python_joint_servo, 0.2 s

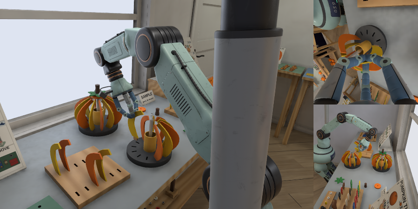R joints 17 39 64 -10 98 16, 450 -193 162, -53 -5 -85, 73 -54 -42, 1, tips 0 -8 145, 6 2 146, -10 6 146. Torso joints 260. Base. Camera -90 413 564, 53 -75 -40, -80 -60 8
arm.servo_j([0.299, 0.686, 1.118, -0.166, 1.709, 0.275])
arm.gripper.move(0.001)
arm.move_thumb(0.000, -0.008, 0.145)
arm.move_index(0.006, 0.002, 0.146)
arm.move_middle(-0.010, 0.006, 0.146)
torso.move(0.260)
base.move(0.000, 0.000, 0.000)

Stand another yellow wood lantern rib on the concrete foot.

arm.servo_j([0.331, 0.715, 1.084, -0.182, 1.694, 0.237])
arm.gripper.move(0.000)
arm.move_thumb(0.000, 0.004, 0.139)
arm.move_index(-0.010, -0.006, 0.135)
arm.move_middle(0.007, -0.004, 0.135)
